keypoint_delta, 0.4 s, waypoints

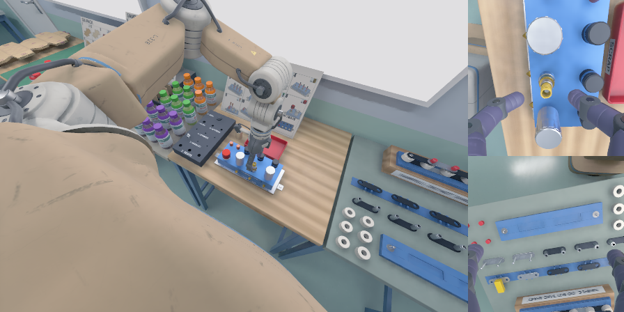R 613 305 -60, 0 100 0, -72 0 70, 126, tips 0 -74 146, 0 74 147. L 74 500 326, 0 100 0, 51 0 86, 46, tips 0 31 146, 0 -31 146. Base. Head 44 55. Camera 580, 0 82 57, 100 0 0

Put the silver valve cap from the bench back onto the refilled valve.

R500500500500500500500500500 L499482502501501505497501497t500500500i500500500
